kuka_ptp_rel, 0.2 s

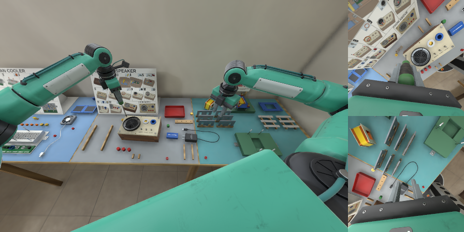R joints 77 79 -73 128 91 -95 -61, 424 -373 188, 0 0 -100, -94 -34 0, 30. L joints 87 22 -78 81 85 -99 -17, 663 78 223, 1 -1 -100, -96 -26 -1, 29. Torso joints 626. Base. Head -20 49. Camera 128 -28 612, 62 -23 -75, -34 -94 0

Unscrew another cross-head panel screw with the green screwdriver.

R: PTP_REL {A1 -0.86, A2 0.09, A3 -0.61, A4 0.09, A5 -1.02, A6 1.06, A7 -0.04}
L: PTP_REL {A1 -1.09, A2 -0.06, A3 0.36, A4 0.35, A5 -1.62, A6 0.05, A7 24.80}
L: GRIP(0.0)
SET_torso({t1 8.8})
